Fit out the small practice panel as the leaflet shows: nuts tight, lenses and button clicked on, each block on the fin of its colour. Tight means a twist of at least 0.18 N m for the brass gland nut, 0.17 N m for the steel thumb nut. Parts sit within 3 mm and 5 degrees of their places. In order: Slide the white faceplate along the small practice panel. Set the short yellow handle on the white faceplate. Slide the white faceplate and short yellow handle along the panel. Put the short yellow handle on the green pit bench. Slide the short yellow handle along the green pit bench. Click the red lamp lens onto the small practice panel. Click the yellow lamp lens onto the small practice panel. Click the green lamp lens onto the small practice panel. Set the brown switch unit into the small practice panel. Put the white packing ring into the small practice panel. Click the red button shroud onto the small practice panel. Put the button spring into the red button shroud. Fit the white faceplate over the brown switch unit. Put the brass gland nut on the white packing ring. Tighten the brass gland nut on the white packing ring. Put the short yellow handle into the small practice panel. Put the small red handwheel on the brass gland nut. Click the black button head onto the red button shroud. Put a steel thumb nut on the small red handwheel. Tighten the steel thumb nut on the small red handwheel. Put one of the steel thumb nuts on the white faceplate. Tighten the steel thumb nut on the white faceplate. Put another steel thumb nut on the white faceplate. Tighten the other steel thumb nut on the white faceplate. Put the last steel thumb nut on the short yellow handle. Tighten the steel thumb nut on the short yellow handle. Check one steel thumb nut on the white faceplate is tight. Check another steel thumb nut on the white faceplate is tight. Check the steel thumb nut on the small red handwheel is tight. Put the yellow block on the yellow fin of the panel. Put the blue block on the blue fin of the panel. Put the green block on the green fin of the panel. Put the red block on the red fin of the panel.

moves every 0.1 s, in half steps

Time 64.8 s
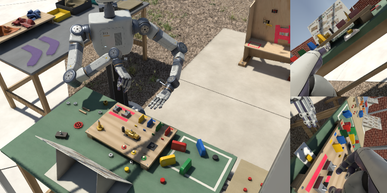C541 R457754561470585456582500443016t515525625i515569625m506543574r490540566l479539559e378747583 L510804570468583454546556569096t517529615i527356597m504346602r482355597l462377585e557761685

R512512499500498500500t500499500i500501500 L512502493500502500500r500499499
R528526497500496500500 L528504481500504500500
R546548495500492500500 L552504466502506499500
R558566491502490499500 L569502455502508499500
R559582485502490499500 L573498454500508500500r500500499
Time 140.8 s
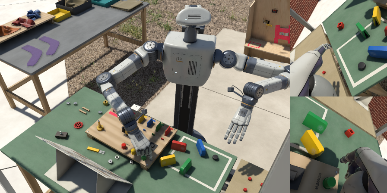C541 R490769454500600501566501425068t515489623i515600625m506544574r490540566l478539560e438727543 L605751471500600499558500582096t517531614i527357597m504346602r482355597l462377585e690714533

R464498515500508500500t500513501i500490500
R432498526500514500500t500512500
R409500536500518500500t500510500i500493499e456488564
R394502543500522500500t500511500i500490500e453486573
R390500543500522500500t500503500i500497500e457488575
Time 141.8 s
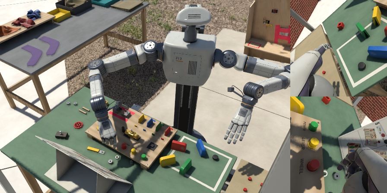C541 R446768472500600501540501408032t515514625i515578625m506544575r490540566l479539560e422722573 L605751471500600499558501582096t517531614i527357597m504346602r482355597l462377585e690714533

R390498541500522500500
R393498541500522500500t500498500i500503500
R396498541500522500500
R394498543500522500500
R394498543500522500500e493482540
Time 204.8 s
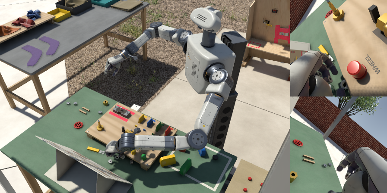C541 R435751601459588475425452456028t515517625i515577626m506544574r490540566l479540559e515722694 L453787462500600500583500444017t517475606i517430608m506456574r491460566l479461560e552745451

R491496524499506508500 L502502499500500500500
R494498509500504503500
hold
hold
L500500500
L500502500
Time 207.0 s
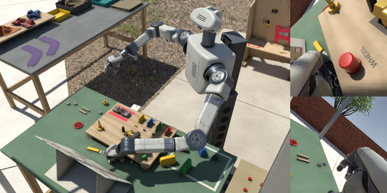C541 R434751603457587475424450458028t515517625i515577626m506543574r490540566l479540559e517721696 L453793462500600500583500444008t517470606i518437608m506456574r490460566l478461560e552747453

Lt500498500i500505500
Lt500499500i499500500
Lt500499499i500501499m500500499r500500499l501500499
Lt501498498i501503498m500500497r500500497l501500497
hold
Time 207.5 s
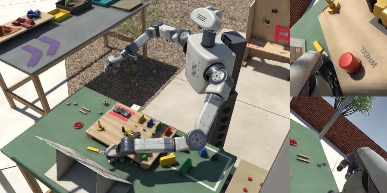C541 R434751603457587476424450458028t515517625i515577626m506543574r490540566l479540559e517721696 L453793462500600500583500444006t518469606i518439607m506456572r490460564l479461558e552747453

Lt500497499i500504499m500500497r500500497l501500497
Li500504499m500500497r500500497l501500497
Lm500500497
Li501505498m500500497r500500497l500500498
Lm500500497l500499498
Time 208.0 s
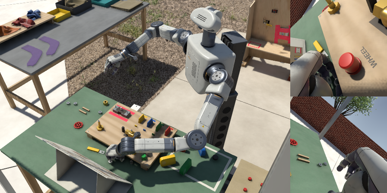C541 R434751603457587475424450458028t515517625i515577626m506543574r490540566l479540559e517721696 L453793462500600500583500444005t518468606i518439608m506456567r490460560l479461554e552747453

hold
L500494500t499498499m500499498r500499499
L500488500m500499498r500499499l500499499
L499482498
L500480500
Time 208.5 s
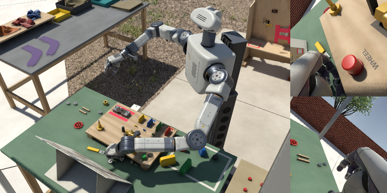C541 R434751603457587475424450458028t515517625i515577626m506543574r490540566l479540559e517721696 L453791462500600500583500444006t518468606i518439608m506455564r490459558l478459553e552747452

L500478500r500499499
L500478500
L500472500
L500464500
L500470500
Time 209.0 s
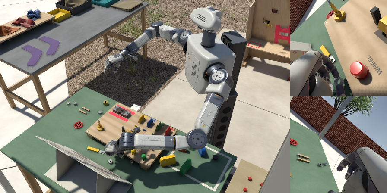C541 R434751603457587475424450458028t515517625i515577626m506543574r490540566l479540559e517721696 L453784462500600500583500444006t518468606i518439608m506455564r490458558l478459552e552744451

hold
hold
L500500500
hold
L498496504
L491488512
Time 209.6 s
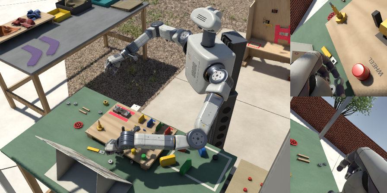C541 R434751603457587476424450458028t515517625i515577626m506543574r490540566l479540559e517721696 L453783462500600500583500444006t518468606i518439608m506455564r490458558l478459552e552744451

L483476528
L470462550
L459454569e459482519
L450450580500500503500
L450454580
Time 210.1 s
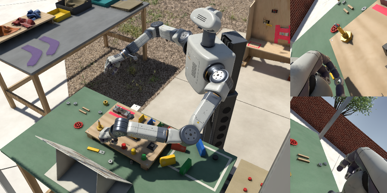C541 R434751603457587476424450458028t515517625i515577626m506543574r490540566l479540559e517722696 L444773477499600500583501444006t518468606i518439608m506455564r490458558l478459552e544741454

R500500500 L450454586
L448456587
L447460588
L448464587500500503500
L452470579
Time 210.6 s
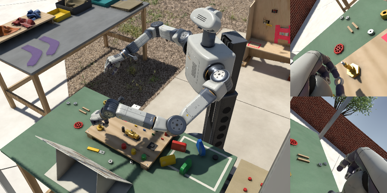C541 R434751603457587476424450458028t515517625i515577626m506543574r490540566l479540559e517722696 L431763498498600500583501444006t518468606i518439608m506455564r490458558l478459552e529736466

L460482566
L471500542
L484512522
L495512506
L500506503
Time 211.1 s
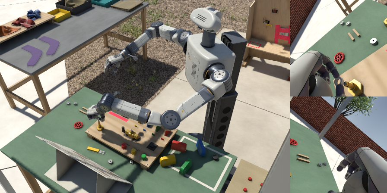C541 R434751603457587476424450458028t515517625i515577626m506543574r490540566l479540559e517722696 L426763506498600500583501444006t518468606i518439608m506455564r490458558l478459552e523734474

hold
hold
L497500500
L496502501502502499500
L496504501
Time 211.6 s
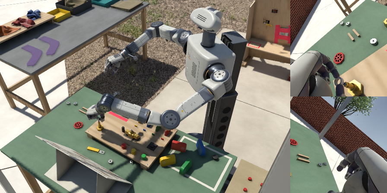C541 R434751603457587476424450458028t515517624i515577626m506543574r490540566l479540559e517722696 L426763506498600500582501443006t518468606i518439608m506455564r490458558l478459552e523734474

L497506500
L499510498
L500514500
L501518502
L501518502
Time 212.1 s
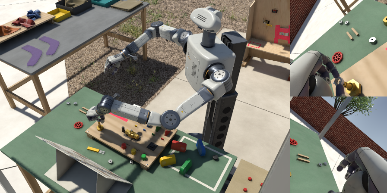C541 R434751603457587476424450458028t515517625i515577626m506543574r490540566l479540559e517722696 L425766506499600500582501443006t518468606i518439608m506455564r490458558l478459552e523735475

L500518500
L500520500
L500522500
L498524501
L498524501
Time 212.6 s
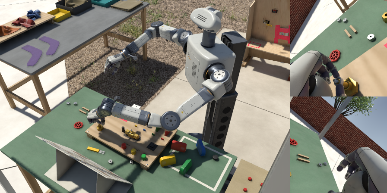C541 R434751603457587476424450458028t515517625i515577626m506543574r490540566l479540559e517722696 L425771506498600500582502443006t518468606i518440608m506455564r490458558l478459552e523737475

L500524500
L498516501
hold
L498500501
hold
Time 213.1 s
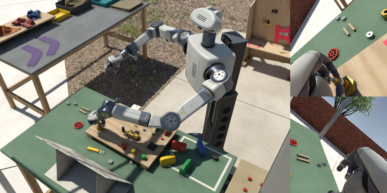C541 R434751603457587476424450458028t515517625i515577626m506543574r490540566l479540559e517722696 L425774506499600500582501443006t517468606i518440608m506455564r490458558l478459552e524739476

hold
Lt499499500i500503499
Lt500499500i500500501
Lt500502500i500498500
Lt500505501i500496500
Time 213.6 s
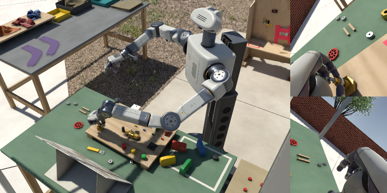C541 R434751603457587476424450458028t515517625i515577626m506543574r490540566l479540559e517722696 L425774506498600500582502443008t517470607i518439608m506455564r490458558l478459552e524738476

Lt499508499i499490499m500501502r500500502l500500502
L500500500t499509499m500501505r500502503l500500503
Lt500503499i499495499m500501507r500501506l500501503
Lm500500506l500500503
L500492500m500500505r500500504l500500502
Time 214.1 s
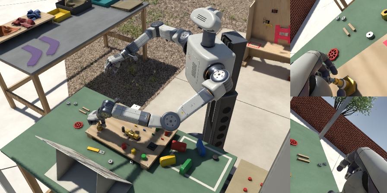C541 R434751603457587476424450458028t515517625i515577626m506543574r490540566l479540559e517722696 L425774507499600500582501443019t517477606i517430607m506456572r490460564l478460556e524738476

L500480500l500500502e497484492
L500460500r500500502
L502442499
L502440499l501501501
L502452499
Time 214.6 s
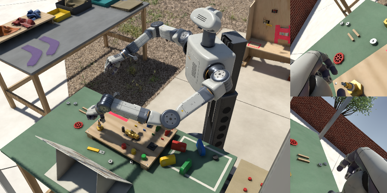C541 R434751603457587475424450458028t515517625i515577626m506543574r490540566l479540559e517722696 L426763506498600500582502443018t517476606i517430607m506457574r490460566l479460559e523733474

L501476502
L500488500l500500501
hold
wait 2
Lt500500501i500499503m500500501
Lt500505509i500492511m499499512
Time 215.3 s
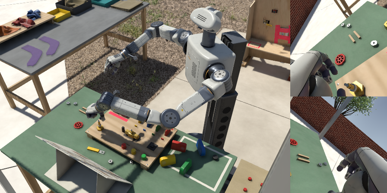C541 R434751603457587476424450458028t515517625i515577626m506543574r490540566l479540559e517722696 L426760506499600500582501443018t517476606i517430608m506457574r490460566l479460560e522732474

Lt502518517i501479517m499486535
Lt499529515i504470513m499463546
Lt500529507i506478506m501443536
Lt498517501i503491501m501458516
Lt498507499i503496499m501474502
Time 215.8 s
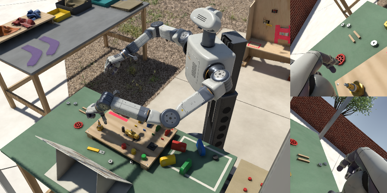C541 R434751603457587476424450458028t515517625i515577626m506543574r490540566l479540559e517722696 L426760506499600500582501443094t517510624i522397625m506405626r490460566l479460560e522732474

Lt498502499i502497499m501488499
hold
Lm500497500
Lt500501500
L505494496t500483501i500514501m500512500
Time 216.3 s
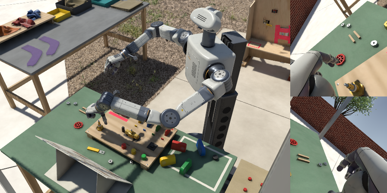C541 R434751603457587475424450458028t515517625i515577626m506543574r490540566l479540559e517722696 L426760506499600500582501443096t515512623i524394624m506394625r490460566l479460560e522732474

L510482490500502500500
L528476471500506500500i500512500m500511500
L552474446500510500500t500489500i500511500m500512500
L572482426500512500500i500511500m500512500
L578488418500514500500t500493500i500505500m500512500
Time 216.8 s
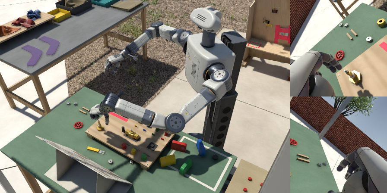C541 R434751603457587475424450458028t515517625i515577626m506543574r490540566l479540559e517722696 L435755497498600500579501439060t515490624i523416626m506414625r490460566l479460560e529733465

L580494420502514499500i500504500m500505500
L580496420500514497500t500499500i500501500m500500499
L581500418500514497500t500494500i500504500m500501500r500500498l500500498
L578502418502514499500t500499500i500501500m500502500r499500500l500501500e570500447
L577502416502514499500t500494500i500503500m500505500r500500498l500500499
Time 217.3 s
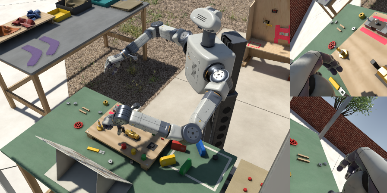C541 R434751603457587475424450458028t515517625i515577626m506543574r490540566l479540559e517722696 L454755477499600501571502430049t515484624i523421626m506419625r490460565l478461559e546735450

L578500418499514498500t500502500i500499500m500501500r500500501l501500501
L580500420499516498500i500499500
L578502421500514500500
L577504419502514499500
L579506415500514497500
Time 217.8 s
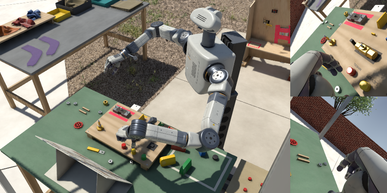C541 R434751603457587475424450458028t515517625i515577626m506543574r490540566l479540559e517722696 L474755457498600501562501422050t515485624i523420626m506421625r490460566l479461559e563734441

L577506416500514497500
L580506417499514498500
L580508420500514500500
L579506422500514500500
L578508421500514497500e548476487
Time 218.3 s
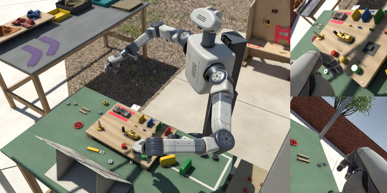C541 R434751603457587475424450458028t515517625i515577626m506543574r490540566l479540559e517722696 L494757436499600501552501415050t515486624i523420626m506421625r490460566l479461559e578730436

L578510418499514498500
L580514417499514498500
L583516417499514498500
L584520419500514497500
L580522420500514500500
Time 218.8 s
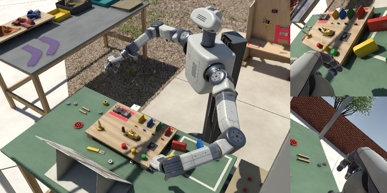C541 R434751603457587475424450458028t515517624i515577626m506543574r490540566l479540559e517722696 L514760416500600501541501409050t515486624i523420626m506421625r490460566l479461559e587726433

L576528422499514498500
L574538422499514498500
L563552434499512498500
L547566449499508498500
L528566471499506498500
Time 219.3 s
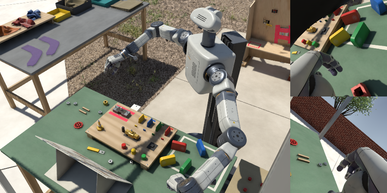C541 R434751603457587475424450458028t515517625i515577626m506543574r490540566l479540559e517722696 L531771399500600501532501405050t515486624i523420626m506421625r490460566l479461559e587726433

L513552488
L503530498
L500514500
hold
hold
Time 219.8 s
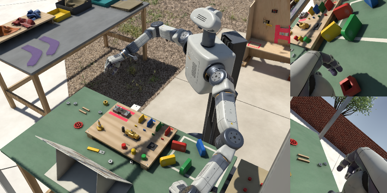C541 R434751603457587476424450458028t515517625i515577626m506543574r490540566l479540559e517722696 L532778397500600500530500405050t515486624i523420626m506421625r490460566l479461559e585728434

hold
L502510499500498500500t500498500i500501500m500501500
L504522499500496500500t500493500i500503500m500503500r500500498l500500498
L503534498t500498500i500501500m500501500r499500500l500501500
L500534497t500494500i500503500m500503500r500500499l500500499
L500530500t500499500i500501500m500501500r500500501l500500501
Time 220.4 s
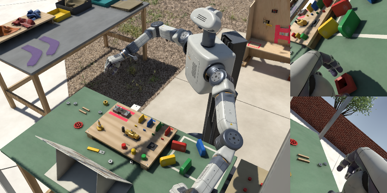C541 R434751603457587475424450458028t515517625i515577626m506543574r490540566l479540559e517722696 L533784396500600501532500405044t515481624i523422626m506423625r490460565l479461559e585730435

L498520501t500494499i500504499m500503499r500500499l500499499
L500510500t500502500i500501500m500501500r500500501l500500501
L500502500
hold
Lm500499500
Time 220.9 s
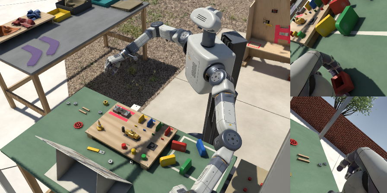C541 R434751603457587476424450458028t515517624i515577626m506543574r490540566l479540559e517722696 L533786397500600500532500405042t515481624i523424626m506424625r490460566l478461560e584731435

Lt500501500
Lt500495500i500505500m500505500
Lm500505500
Li500505500
Lt500496500i500506500m500505500
Lt500496500
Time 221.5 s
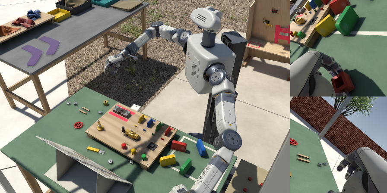C541 R434751603457587476424450458028t515517625i515577626m506543574r490540566l479540559e517722696 L533786397500600500532500405032t515477625i524431626m506430625r490460566l478461560e584731435

Lt500501500i500501500m500502500
L500498500t500495499i500502499
L500492500t501490498i500504499m500502499r500500498l501500498
L500482500t501487497i499506498m500504498r500500497
L500470500l501500497
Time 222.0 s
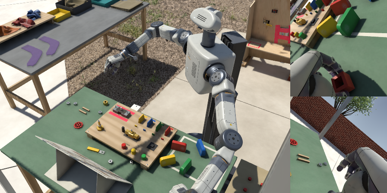C541 R434751603457587476424450458028t515517624i515577626m506543574r490540566l479540559e517722696 L533784396500600500532500405030t515476624i524431625m506431625r490460564l479461558e585730435

L500460500t501488497i499507498m500506498r500500497
L500454500r500500497l501500497
L501462502r500500497
L500480500
Lr500499497l500500498
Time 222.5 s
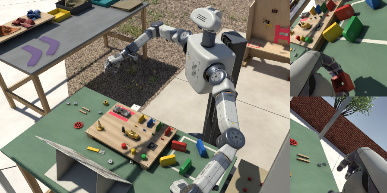C541 R434751603457587475424450458028t515517625i515577626m506543574r490540566l479540559e517722696 L533776397500600500532500405030t515476624i524431625m507431625r490460560l479461554e587727434

L500500500
hold
Li499507499r500499498l500499499
L500498503
L492492513500504500500e509492498
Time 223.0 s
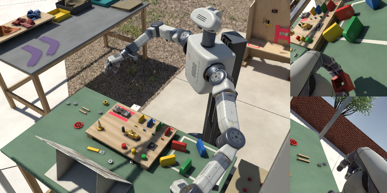C541 R434751603457587475424450458028t515517625i515577626m506543574r490540566l479540559e517722696 L533776397500600500532500405030t515476624i523431626m507431625r490459557l479460552e587727434

L486484528500510500500r499499499l500499499
L474480558500520500500
L466482584500530500500
L459486601500536500500
L458486607501536502500
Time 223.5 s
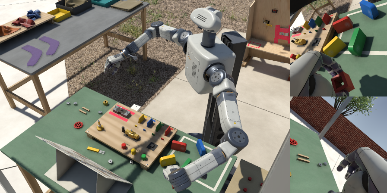C541 R434751603457587476424450458028t515517625i515577626m506543574r490540566l479540559e517722696 L525772415500600499510499401030t515476624i523431626m507431625r490458556l478459551e590727434

L457486608501536502500
L455486607501536502500
L451490607503536500500e464512505
L451494605503536500500e455504504
L451494605502536499500e449500506
